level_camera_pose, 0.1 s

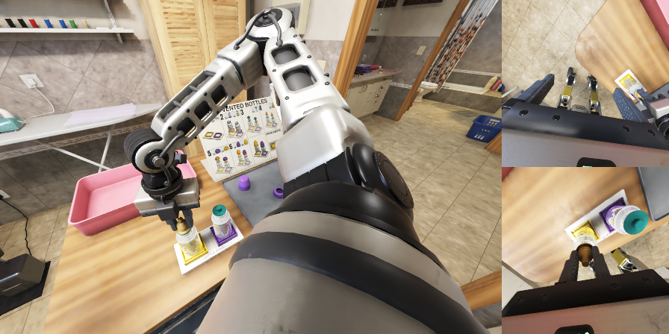R -166 358 231, 0 100 0, 97 0 22, 25. L -341 202 40, 0 100 0, 45 0 89, 110. Base. Head -63 39. Camera 506, 0 62 78, 100 0 0
R459590308500600500597500522025 L415550260500600500545500589110 B500500500 E500500

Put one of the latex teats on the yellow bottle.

R459590308500600500597500522048
